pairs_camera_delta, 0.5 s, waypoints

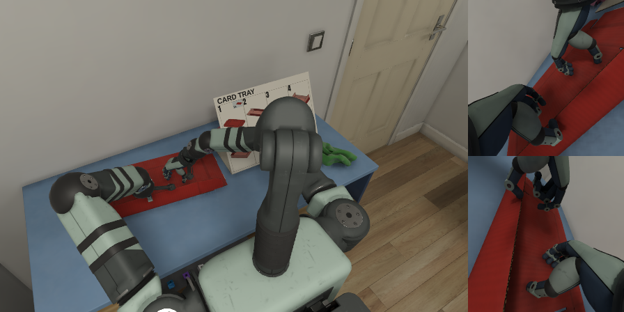R -220 87 1179, -1 70 71, -96 -20 18, 49, tips 13 8 105, 17 70 105, 3 69 105, -10 70 102. L -302 129 1094, -4 65 76, 41 71 -58, 19, tips 14 -17 91, 14 -61 91, 5 -37 63, -8 -33 55. Base. Camera 911, 0 -71 -71

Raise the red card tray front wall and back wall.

R: position x=+2 y=+7 z=+4 rotation rx=-0.4 ry=+0.3 rz=-0.2 grip=+2 thumb thumb_x=+3 thumb_y=-2 thumb_z=+0 index index_x=+0 index_y=+0 index_z=+0 middle middle_x=+0 middle_y=+0 middle_z=+0 ring ring_x=+0 ring_y=+0 ring_z=+0 | L: position x=+9 y=+9 z=-24 grip=-1 thumb thumb_x=+0 thumb_y=-1 thumb_z=+0 index index_x=+0 index_y=-1 index_z=+1 middle middle_x=+0 middle_y=+0 middle_z=+0 ring ring_x=+0 ring_y=+0 ring_z=+0 | base forward=+0 left=+0 turn_left=+0.0
